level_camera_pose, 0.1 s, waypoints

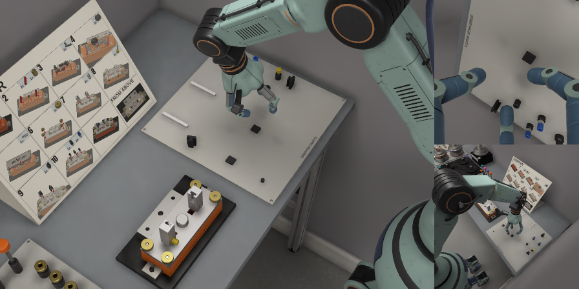R 99 1051 870, 40 92 5, -73 28 62, 56, tips 0 -36 147, 31 18 147, -31 18 147. Base. Camera 1153, 0 81 58, 100 0 0
R525763467540592505427528562056t500500500i500500500m500500500 B500500500

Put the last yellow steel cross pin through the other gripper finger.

R527764474546589503448524582056t500501501
